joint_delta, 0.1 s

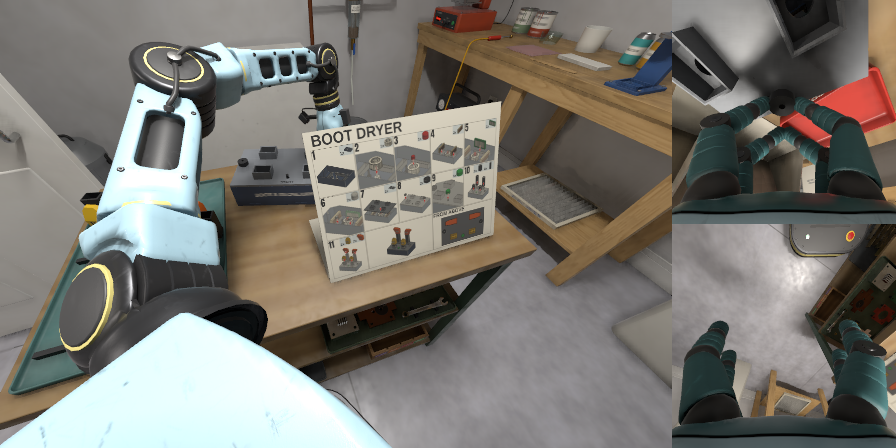R joints -11 131 25 120 -49 79 129, 382 -261 183, 0 0 -100, 0 100 0, 112, tips 19 -66 131, 19 66 131, -19 66 131, -19 -66 131. L joints -56 126 41 63 -49 79 11, 547 428 100, 7 -25 -96, 96 27 0, 21, tips 18 16 130, 19 -20 131, -19 -4 128, -19 6 128. Torso joints 574. Base. Head 42 48. Camera 112 53 472, 49 45 -75, 67 -74 0

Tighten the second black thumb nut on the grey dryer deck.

R501500500501500500501500 L474519517457509545354485t500480491i500531485m500522486r500478486 B500500500
